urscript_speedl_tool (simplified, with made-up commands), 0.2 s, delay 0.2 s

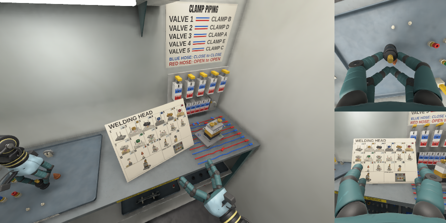R 113 462 205, -51 -7 86, 86 0 51, 112, tips 19 -66 131, 19 66 131, -19 66 131, -19 -66 131. L -524 527 217, 0 100 0, -99 0 -12, 23, tips 19 20 131, 19 -20 131, -19 -6 130, -19 5 130. Base. Camera 1474, 0 62 78, 100 0 0

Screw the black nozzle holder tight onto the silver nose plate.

right: speedl(in_tool([0.000, 0.000, 0.000, 0.00, 0.00, 0.00]), a=5)
right: rq_move(0)
right: set_thumb([0.000, 0.000, 0.000])
right: set_index([0.000, 0.000, 0.000])
right: set_middle([0.000, 0.000, 0.000])
right: set_ring([0.000, 0.000, 0.000])
left: speedl(in_tool([0.006, -0.005, -0.001, -0.01, 0.03, -0.01]), a=5)
left: rq_move(237)
left: set_thumb([0.000, 0.000, 0.000])
left: set_index([0.000, 0.000, 0.000])
left: set_middle([0.000, 0.000, 0.000])
left: set_ring([0.000, 0.000, 0.000])
set_base([0.000, 0.000, 0.00])
